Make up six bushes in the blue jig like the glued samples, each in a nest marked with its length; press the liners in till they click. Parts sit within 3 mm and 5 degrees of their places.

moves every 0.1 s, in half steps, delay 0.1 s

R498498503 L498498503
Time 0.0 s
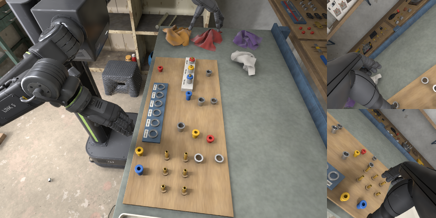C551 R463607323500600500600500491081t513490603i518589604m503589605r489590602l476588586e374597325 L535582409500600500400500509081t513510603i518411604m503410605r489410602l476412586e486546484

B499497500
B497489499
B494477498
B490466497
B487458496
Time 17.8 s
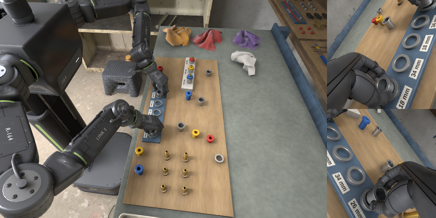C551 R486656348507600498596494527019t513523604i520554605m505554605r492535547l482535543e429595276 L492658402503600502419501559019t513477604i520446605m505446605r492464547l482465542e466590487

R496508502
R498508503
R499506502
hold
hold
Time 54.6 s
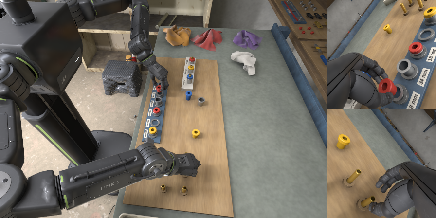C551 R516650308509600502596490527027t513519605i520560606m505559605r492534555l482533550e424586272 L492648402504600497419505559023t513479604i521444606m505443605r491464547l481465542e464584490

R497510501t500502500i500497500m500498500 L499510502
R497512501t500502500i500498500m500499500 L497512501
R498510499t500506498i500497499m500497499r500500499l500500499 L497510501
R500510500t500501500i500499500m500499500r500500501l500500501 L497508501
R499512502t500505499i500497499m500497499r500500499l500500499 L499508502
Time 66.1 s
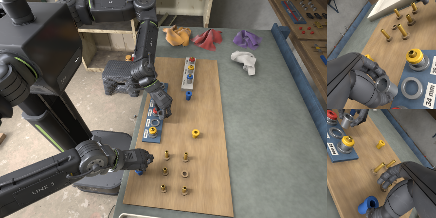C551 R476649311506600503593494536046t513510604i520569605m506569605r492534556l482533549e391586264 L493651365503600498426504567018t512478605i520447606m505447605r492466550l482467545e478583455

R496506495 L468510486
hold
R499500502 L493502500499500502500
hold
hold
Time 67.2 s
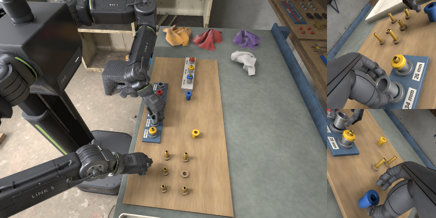C551 R476652310505600502593495537037t513514604i520564605m505564605r492534556l482533550e391586264 L488654362501600494425505566018t513478605i520447606m505448605r492466548l482466544e479587452

R497512501t499500500i500499500m499500500r500501500l501500500 L498510503
R497512501t500505500i500497500m500497500r500500499l500500499 L498510503
R496510502t500499501i500501501m500501501r500500501l500500501 L499510502
R498508503m500500501 L499506502
Ri500501500m500501500
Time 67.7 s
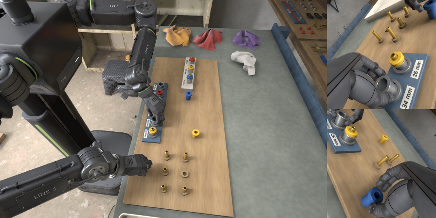C551 R476654309505600502593495537032t513517605i520562606m505562605r492534556l482533550e391587264 L488656362501600494425505566018t513478605i520447606m505448605r492466548l482466544e478589452

hold
Rr500500499
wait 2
R499498502500498500500t500507499i500495500m500495500 L498500503500498500500t501492499i499505499m500503499
R498500503500496500500 L498500503500496500500t500501500i500501500m500501500
R498500503500494500500i500494500 L499500502500494500500i500499500m500499500
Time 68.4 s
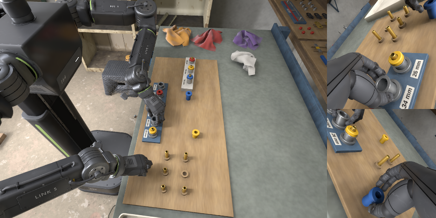C551 R476655310505600502593495537029t513519605i520560605m505560605r492534555l482533551e392587264 L488656362501600494425505566019t513479605i520447607m505448605r492466548l482466544e478589452

R499500502500494500500t500499500i500499500m500495500 L499500502500494500500t500502500i500499500m500498500
R499498502500492500500 L497500501500494500500t500502500i500498500m500497500
R501496503t500503500i499497500m500500499l500500499 L497496501498494499500t500502500i500497500m500497500
R501482510t501510498i499495499m500499499r500500499l500500498 L497482501t500507500i499489499m500491500r500500502l500500501
R503468521m500500499r500500497l501500498 L501464506501496498500t500511500i499486499m500487500r500501505l500501504
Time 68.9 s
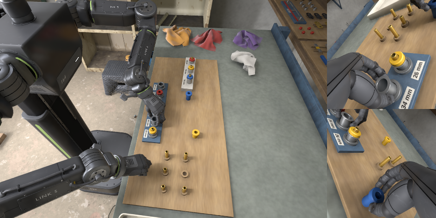C551 R476655310505600502591495541026t513519605i520558606m505556605r492534555l482533550e392587264 L488656362501600494422505562025t512482605i521444607m505444605r492466548l482466544e478590452

R509454552t500507499l501500498 L517454521t500508500e501460517
R517448583499502502500t500507498i500495498m500497499l501500498e560490504 L538452540
R524452609t500508498i499494498r500500498l500500498e590484509 L562466565501498498500i500499500r500500502
R526458620500504500500t501510497i499494498m500496499r500500498l500500498e607482520 L582480583r500500502l500500501
R527464626t502512497i499493499m500496499r500500498l500500498e615482529 L590494593503498499500t500499500l500500501
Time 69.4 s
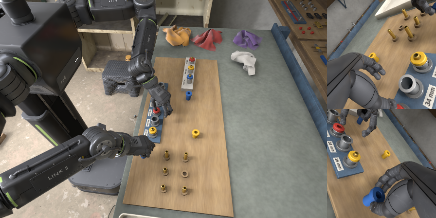C551 R479646322504600502591496541024t512521604i520557605m505557605r492534552l482533547e400585265 L494648368503600495421505561047t512491605i520431606m505432605r492467553l482467548e478583457

R525464625501504498500t502513497m500495499r500500498 L593498595503498499500l500500501
R524464626r500500498l500501498 L591500594501496498500r500500501l500500502
R525468625500504500500t501512497i499492498r500501498 L591500591501496498500
R523486614m500495498l500501498e613492568 L583502584
R518508596500504500500e594502565 L574504573502498497500
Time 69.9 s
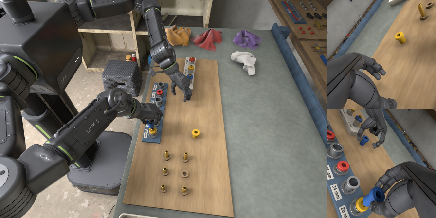C551 R486638352504600502592496538023t513522604i520557606m505557605r492534549l482534544e427582274 L517648390503600496420505559046t512490605i520431606m505431605r492467555l482467550e474580472

R510522562501502498500 L551508553
R503526531r500501499l500501499 L529512532
R499518509 L512508515
L502504504
hold
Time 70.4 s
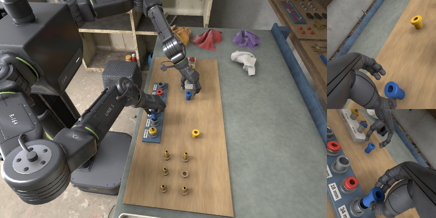C551 R488642362504600502593495537023t513522604i520557606m505557605r492535548l482535543e439583283 L526650399504600497419505559046t512490605i520431606m505431605r492467555l482467550e472581476

Rr499501499
hold
Lt500499500i500503500m500503500
R496500499 L497502501t500496500i500505500m500505500
R496504499 L497506501m500505500
R494508501 L498510499t500496500i500504500m500504500
R497510501 L498510499t500498499m500501499e505498489
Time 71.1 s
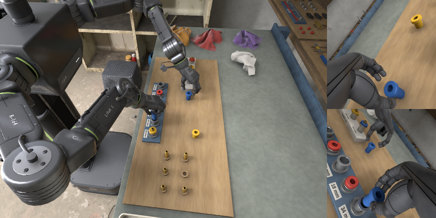C551 R488643362504600502593495537023t513522604i520557606m505557605r491536547l482535542e439584282 L526651399504600497419505559039t512488605i520435606m505436605r492467555l482467550e472581476

R497512501 L498510499t501493499i500505499m500504499r500499499l501500499e505498489
R497514498503500499500 L497510501t500499500i500501500m500501500r500499500l501500500e502504497
R497514498504500501500 L497512501t500499500m500500501
R498512499506500499500 L497510501r500500501
R498512499 L497508501i500499500m500499500
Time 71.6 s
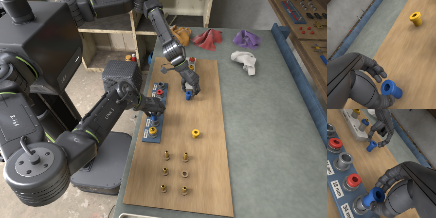C551 R488646362504600503593495537023t513522604i520557606m505557605r491536547l482535542e439585282 L526653399504600497419505559032t513483605i520438606m505439605r492466555l483467550e473582475

R499510502
R497510501 L497500501
R497510501
R497510501
R499510502
